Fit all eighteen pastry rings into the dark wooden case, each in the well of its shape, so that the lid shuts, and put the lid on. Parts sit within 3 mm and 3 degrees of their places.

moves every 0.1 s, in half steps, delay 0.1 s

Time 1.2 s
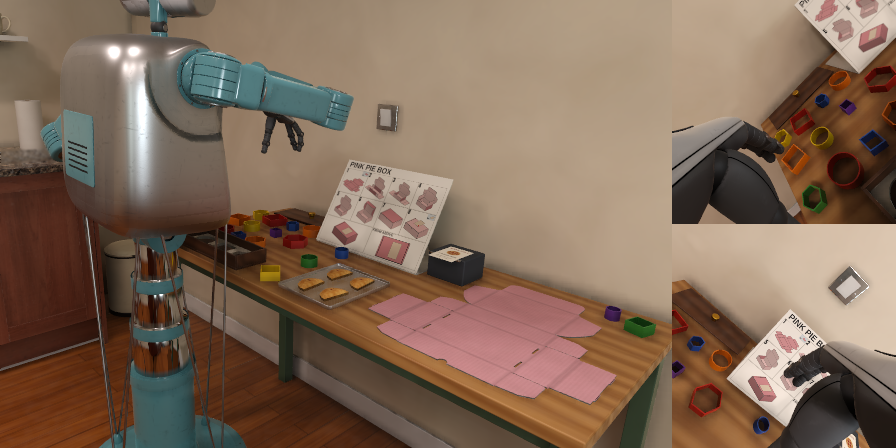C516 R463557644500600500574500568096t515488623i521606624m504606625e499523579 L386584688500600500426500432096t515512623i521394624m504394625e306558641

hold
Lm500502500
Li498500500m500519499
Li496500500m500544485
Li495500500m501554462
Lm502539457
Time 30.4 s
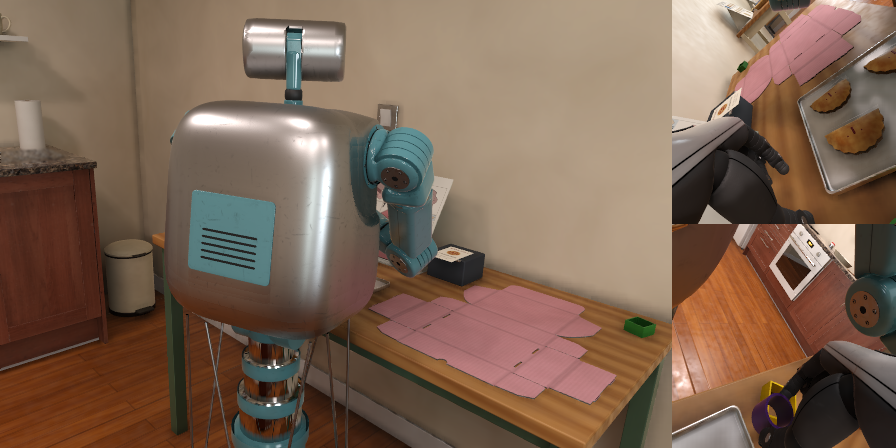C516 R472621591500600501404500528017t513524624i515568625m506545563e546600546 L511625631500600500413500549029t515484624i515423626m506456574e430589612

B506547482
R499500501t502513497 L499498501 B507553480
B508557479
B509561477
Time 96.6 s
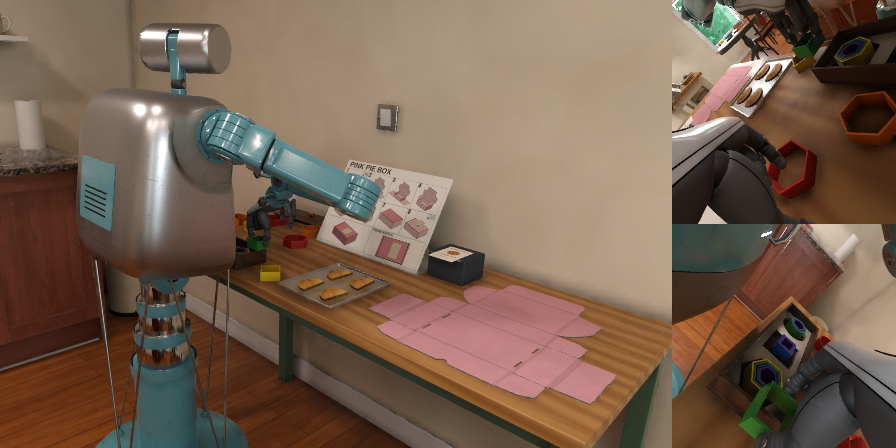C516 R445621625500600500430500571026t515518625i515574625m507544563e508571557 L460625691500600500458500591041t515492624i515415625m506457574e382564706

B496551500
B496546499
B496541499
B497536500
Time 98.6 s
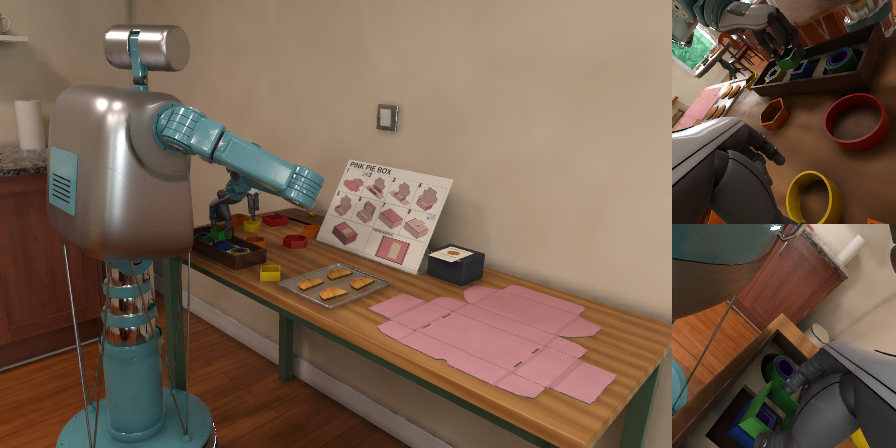C516 R417624648500600500429500570026t515518625i515574625m507544563e482572578 L432627713500600500474500596049t515497624i515409625m506457574e361565725

R500510500 L500512500
R500510500 L500512500
R500510500 L500512500
R500510500 L500510500500502500500
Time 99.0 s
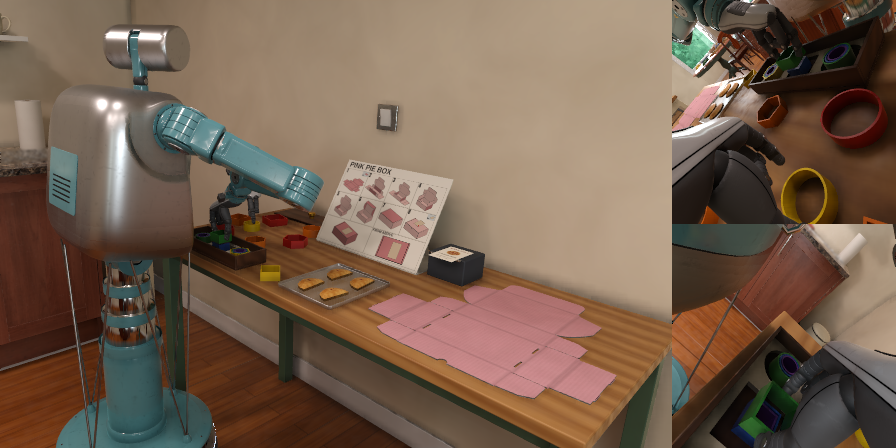C516 R417626648500600500429500570026t515518625i515574625m507544563e482573577 L432629713500600500473500596049t515497624i515409625m506457574e362566725

R500510500 L500510500
R500510500 L500512500
R500512500 L500512500
R500500500 L500496500
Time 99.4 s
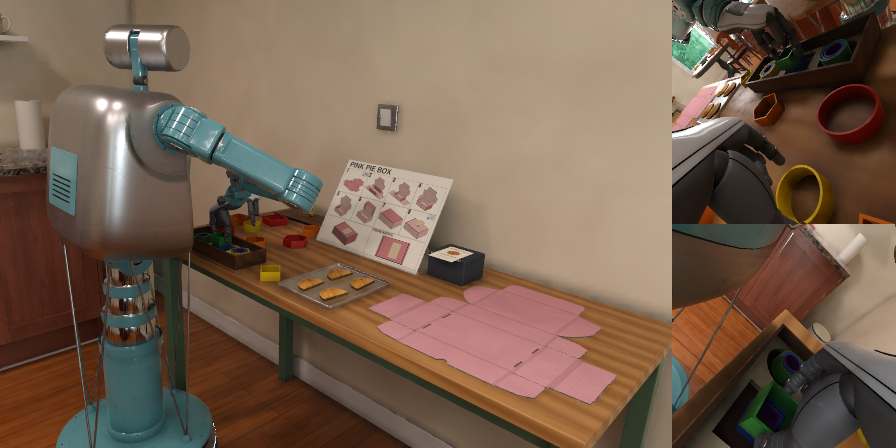C516 R417628648500600501429499570026t515518625i515574625m507544563e481574577 L432632713500600500474500597049t515497624i515409625m506457574e363567724

hold
hold
R500500500
hold
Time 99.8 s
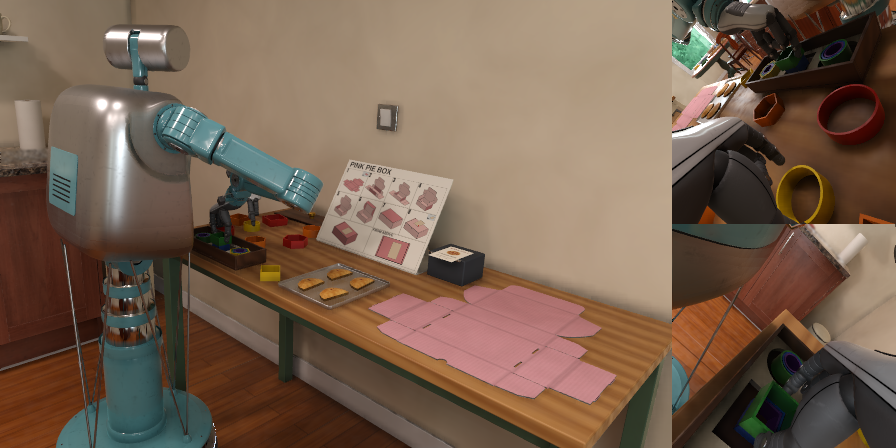C516 R417628648500600500429500570026t515518625i515574625m507544563e481574577 L432631713500600500474500597049t515497624i515409625m506457574e362567724

hold
R499498501499500499500 L499502501
R497496503499500496500 L499506501499498501500
L498510504
R499502501 L499510501
R500506500 L500510500
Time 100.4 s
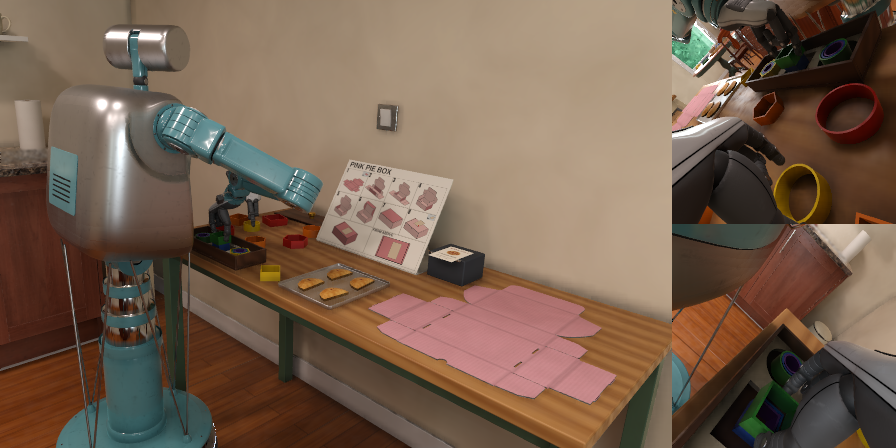C516 R417627648502600500429501570026t515518625i515574625m507544563e481574579 L432633714500600499473500596049t515497624i515409625m506457574e363568723

R500510500 L500510500
R500510500 L500510500
R500510500 L500508500
R500510500500502500500 L500506500
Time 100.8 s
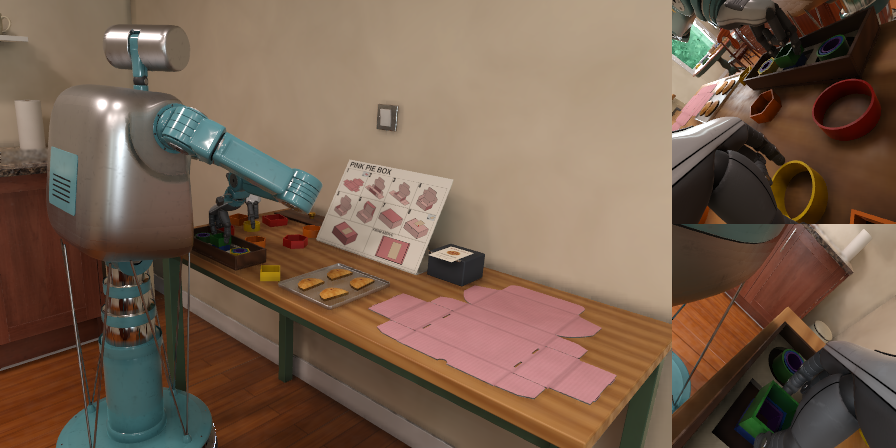C516 R417629648502600500429501570026t515518625i515574625m507544563e481575579 L432634714500600499473500596049t515497624i515409625m506457574e363568723

R500512500 L500504500
R500512500
R500510500
R500510500
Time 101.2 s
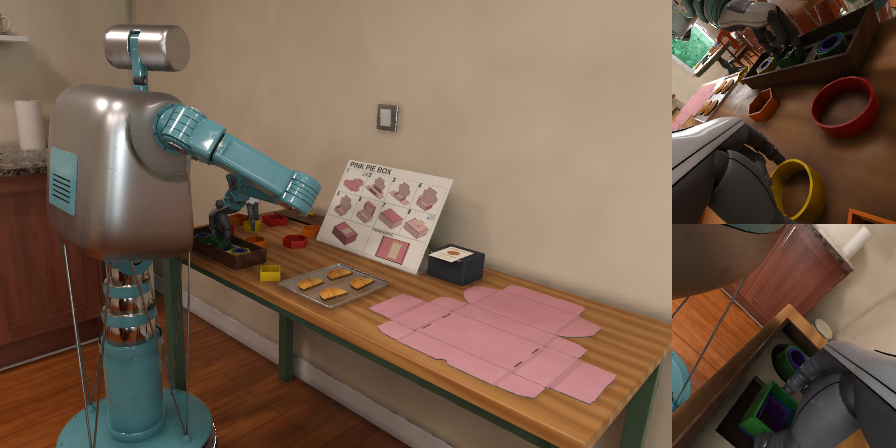C516 R417631649502600500429501571026t515518625i515574625m507544563e480576578 L432635714500600499473500596049t515497624i515409625m506457574e363569723

R500512500
R500510500
hold
hold
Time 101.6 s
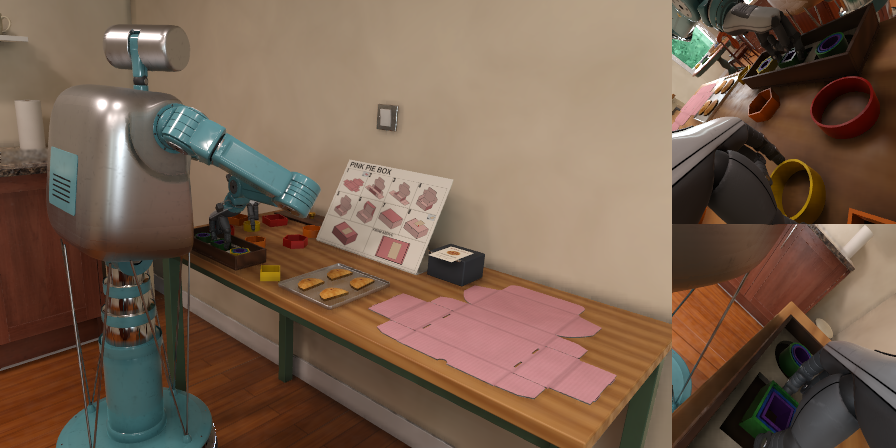C516 R417633648502600500429502571026t515518625i515574625m507544563e480577578 L432635714500600499473500596049t515497624i515409625m506457574e363569723

R500500500t501512498i502488498m500501500 Lt501498500i500501500
Rt501506499i501495499 Lt501492500i500507500
Rt500499500i499500500m500499500 Lt500487500i500512500
Rt500499500i500501500m500499500 Lt500488500i500512500
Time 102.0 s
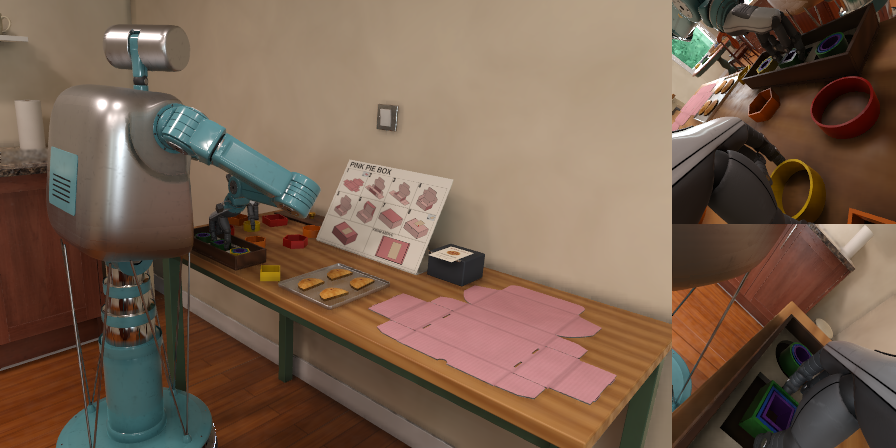C516 R417634648502600500429501571027t515517625i515575626m507545563e480577578 L432635714500600499473500596038t515490624i515416625m506457574e363569723

Rt500498500i500501500 Lt500490500i500511500
Rt500498500i500502500 Lt500498500i500503500
Rt500496500i500504500 Lt501493499i501507499m500500497
Rt500495500i500507500m500500505 Lt501488499i501512499
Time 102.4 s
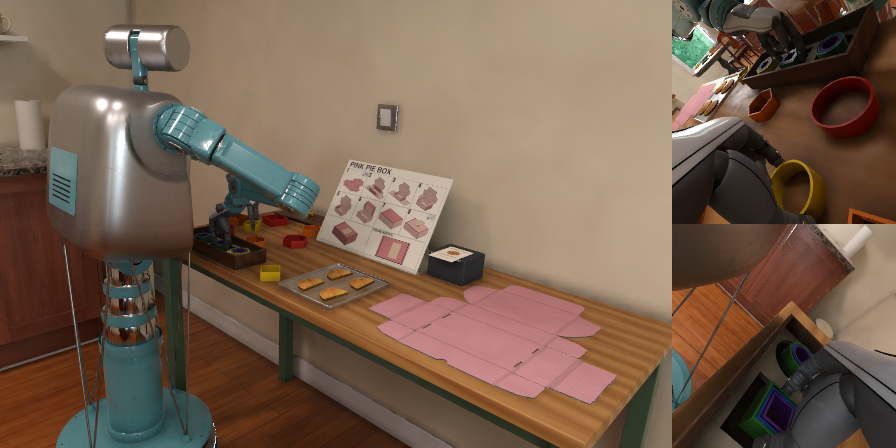C516 R417633648502600500429501571030t515515625i515577626m507544563e480577578 L432635714500600499473500596035t515488624i515418626m506457574e363569723

Ri500505500m500499507 Lm500500497
Rt500498500i500505500m500500508 Lt500486499i501514499m500500497
Rm499500506 Lm500500497
Ri500505500 Lm500500497
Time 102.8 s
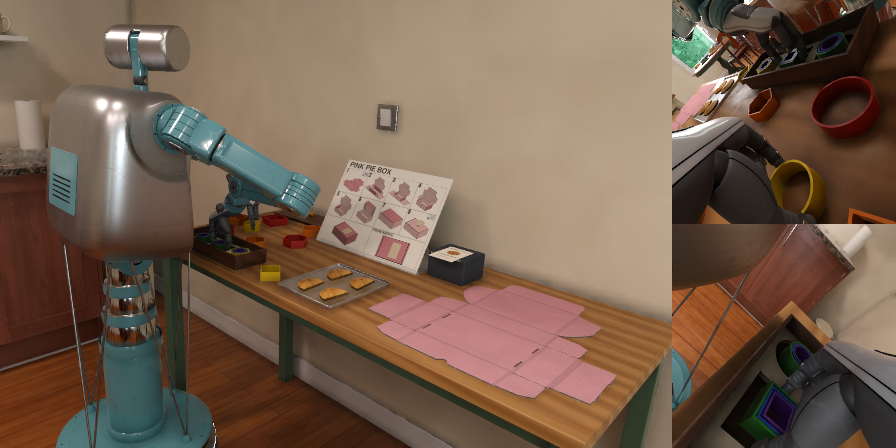C516 R417633648502600500429502571035t515511625i515579626m507543571e480577578 L432635714500600500473500596034t515487624i515419626m506457569e363569723

Ri500506500m500500502 Lt501486498m500500497
R499488501 L500486500
R500470500i500506500 L500468500m500500497
R510454496499504499500i500501500 L497446497
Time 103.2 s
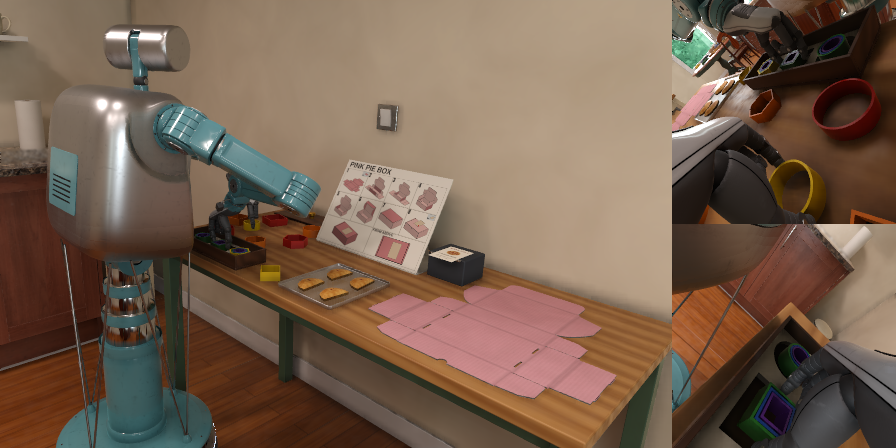C516 R417630649502600500429501571038t515511625i515585626m506543574e480575578 L432632714500600500473500596034t515487624i515419626m506457565e362568724

R525446489499508499500i500498500 L492432491500498500500
R551460476500516500500t500501500 L478442466500496500500m500499499e456476529
R577484464501524501500 L458468438e442488528
R592500453501530501500 L447490419499496501500e438500520
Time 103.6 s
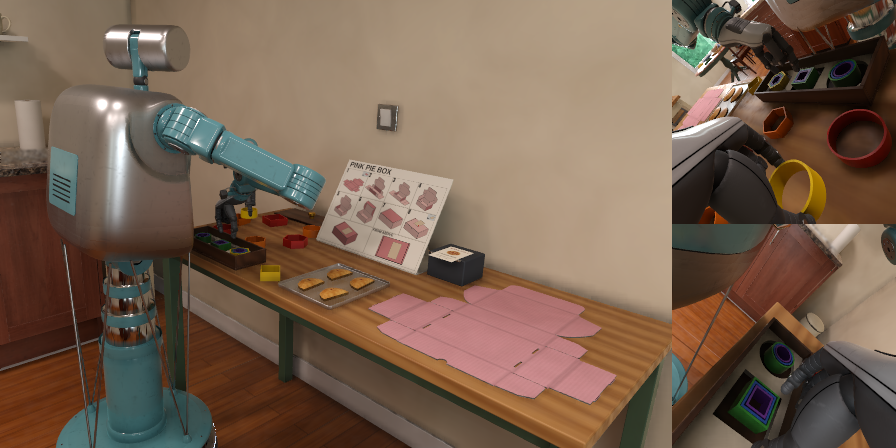C516 R425623645502600500436502577037t515511625i515583626m506543574e483570573 L428622709500600500472500596034t515487624i515419626m506456564e357564728

R592504447500532500500 L446498415497496500500e444506515
R586504440500532500500 L446500415497496500500
R578504428499532501500 L443500414499496501500
R566502418500532500500 L447498416500496500500
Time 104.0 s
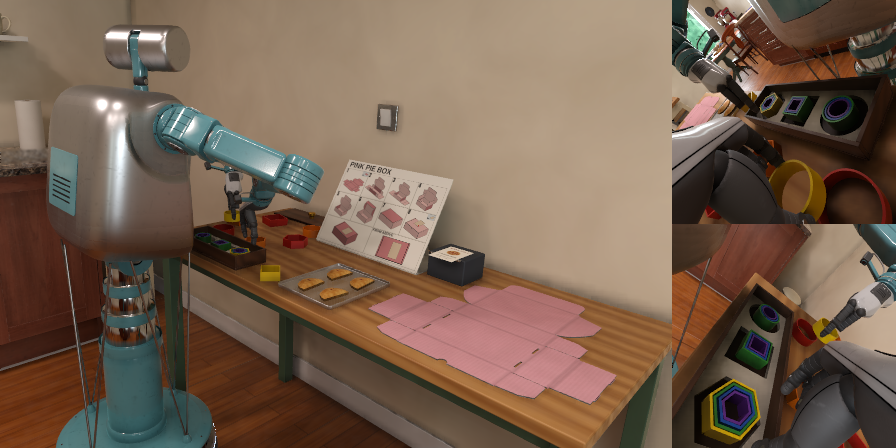C516 R443623633501600500455501589037t515511625i515583626m506543574e482561550 L417621692500600500469500595034t515487624i515419626m506456563e345564731

R552502408500532500500 L450500419499496499500
R542502406500530500500 L452502425
R535504407500528500500 L456500435499498501500e484502500
R530512420499526501500 L462502445e492502499
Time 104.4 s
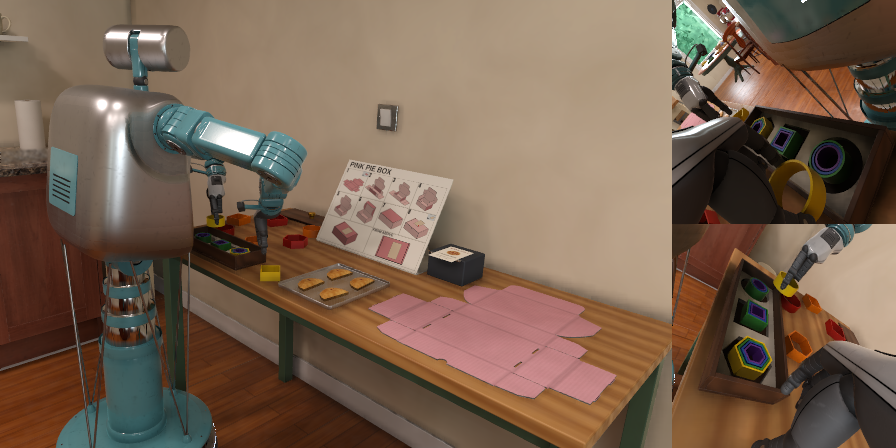C516 R454624614501600500476500597037t515511625i515583626m506543574e473547529 L406621675500600500467500594034t515487624i515419626m506456563e339566732

R531520438499522501500 L469504453e493508498
R529526458500516500500 L479512465e497512497
R526524472500508500500 L488520481
R515514484500504500500 L495516491
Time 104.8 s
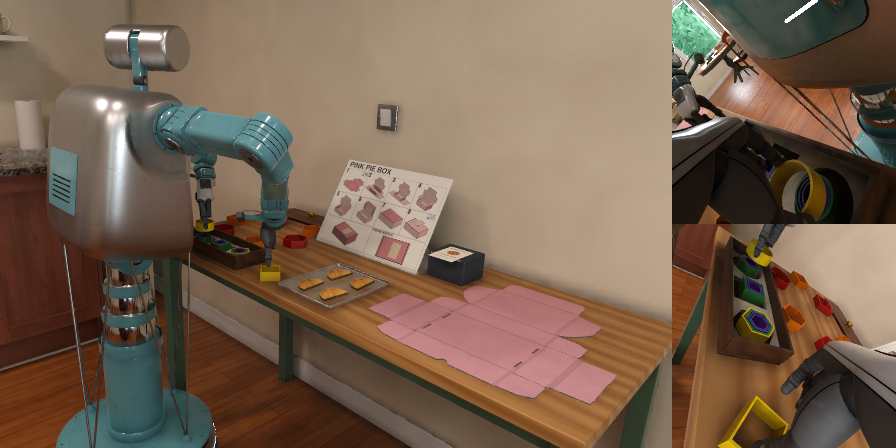C516 R459628602500600500490500600037t515511625i515583626m506543574e465537521 L400623666500600500466500594034t515487624i515419626m506456563e338567732

R507506493
L500502500
hold
hold
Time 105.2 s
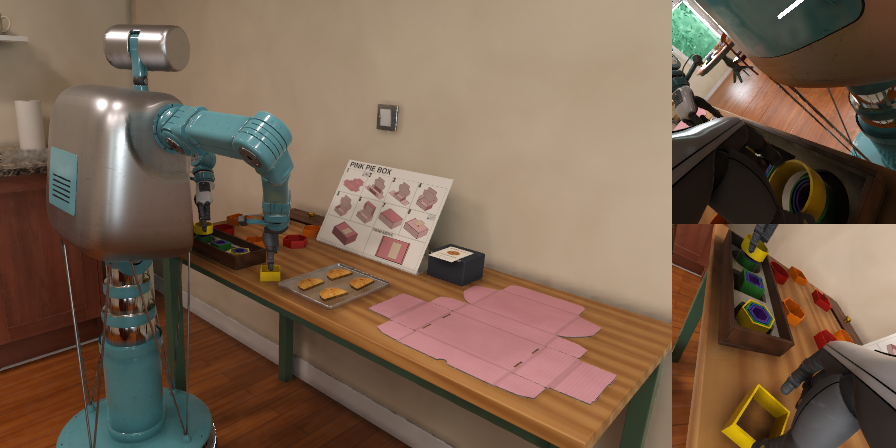C516 R461629600500600500491500600037t515511625i515583626m506543574e465537520 L400624666500600500466500594034t515487624i515419626m506456563e337568731

Rt500495500i500504500
R499502501t500494500i500506500 L499502501
R497506500 L498506504
R499510499t500497500 L499510501
R500510500 L500510500
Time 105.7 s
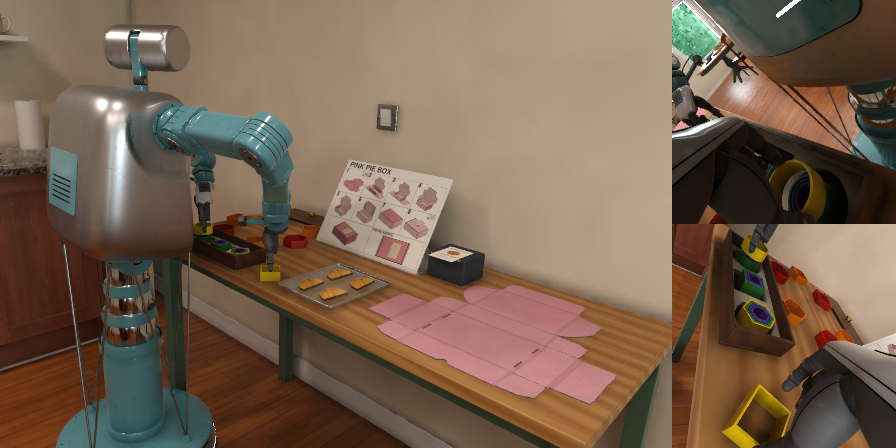C516 R461630601500600500491500600044t515506625i515588626m506543574e465537521 L400625666500600500466500594034t515487624i515419626m506456563e337568731

R500510500 L500510500
R500510500 L500512500
R500512500 L500512500
R500512500 L500512500
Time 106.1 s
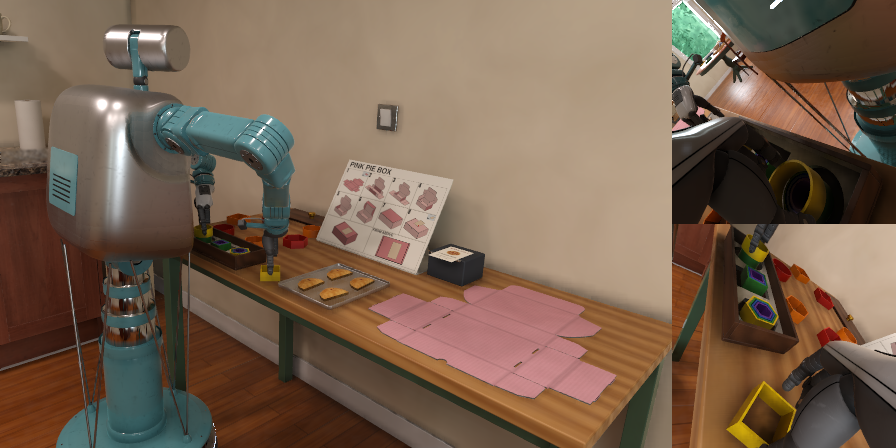C516 R461632600500600500491500600046t515505625i515589626m506543574e466538521 L400627666500600500466500594034t515487624i515419626m506456563e337570731

R500510500 L499510501
R500510500 L497510500
R500510500 L500512500
R500510500 L500512500
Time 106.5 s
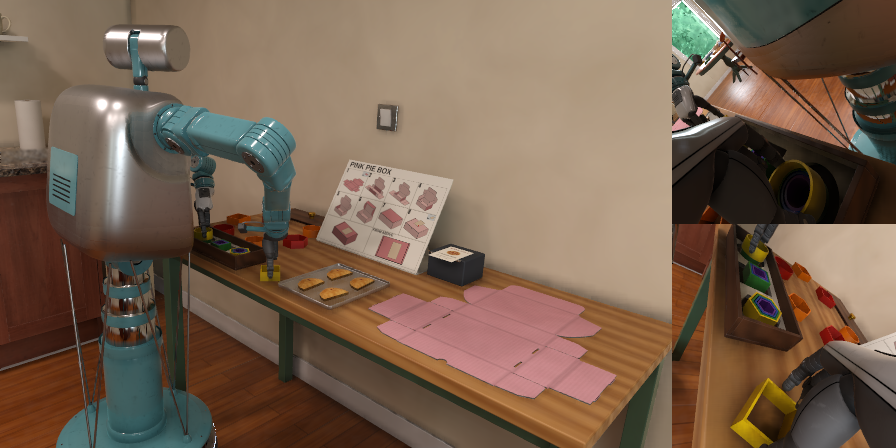C516 R461634600500600500491500600046t515505625i515589626m506543574e467540522 L399629666500600500466500594034t515487624i515419626m506456563e337571730

L500512500
L500512500t500486498m500499499
L500512500
L500510500
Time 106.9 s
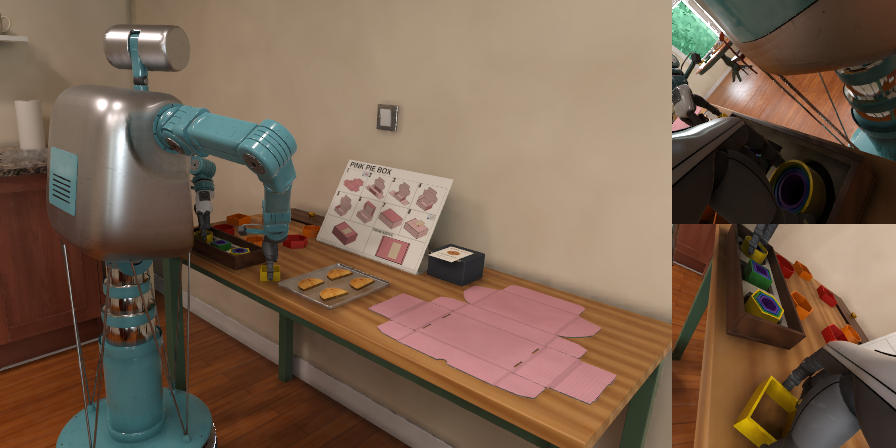C516 R461635600500600500491500600046t515505625i515589626m506543574e467541522 L399632666500600500466500594034t515487624i515419626m506455563e336572730

hold
hold
Lt500488499i501513499
Rt500506500i500494500 Lt500495500i501506500
Rt500511500i500489500 Lt500501500i500499500
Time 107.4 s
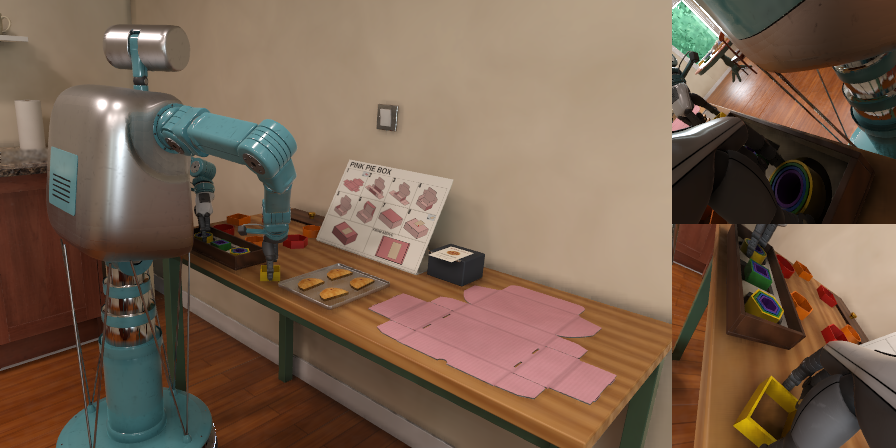C516 R461635600500600500491500600046t515505625i515589626m506543574e467541522 L399633666500600500466500594035t515487624i515419626m506455562e336572729

Rt500511500i500489500
Rt500510500i500489500 Lt500501500i500498500
Rt500498500i500498500 Lt500502500i500498500
Rt500503499i501494499m500500499 Lt500504500i500496500
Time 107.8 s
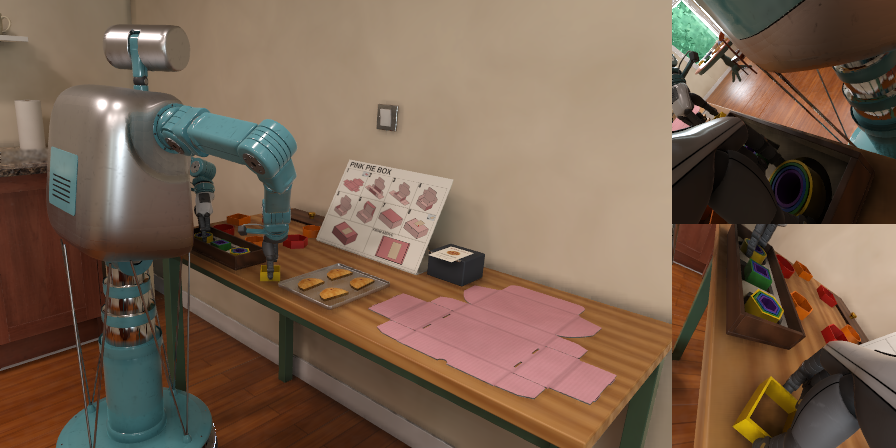C516 R461635600500600500491500600032t515513625i515579626m506543574e467541522 L399633666500600500466500594038t514489624i515416626m506455562e336572729

Rt501509498i502489498m500500497 Lt500505500i500496500m500501505
Rt501513498i502489498 Lm500502507
Rt501516498i501487498m500500497 Lt501502500i500499500m500502507
Rm500500497 Lm500500506
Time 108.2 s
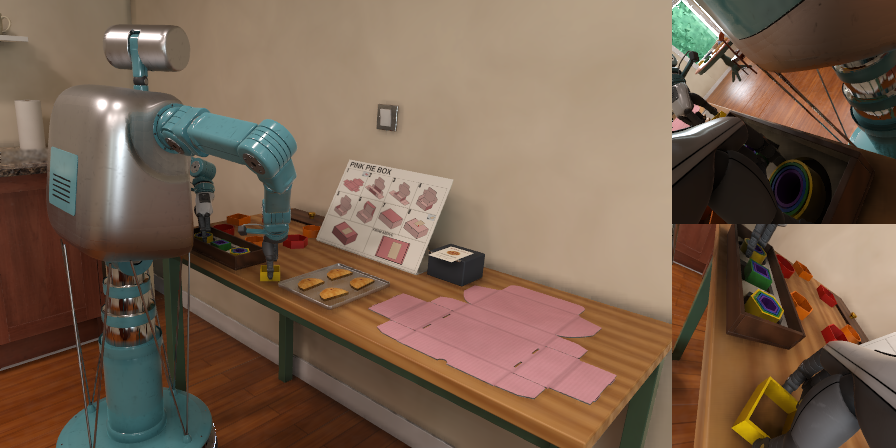C516 R461635600500600500491500600032t515513624i516577625m506543571e467541522 L399633666500600500466500594044t515494624i515413626m506457568e336572729

R500486500500498500500m500500497 L500486500m500500505
R500464500500494500500m500500497 L500468500
R494442505500486500500 L503454513500496500500
R485428516500478500500m500500497 L507448529500492500500
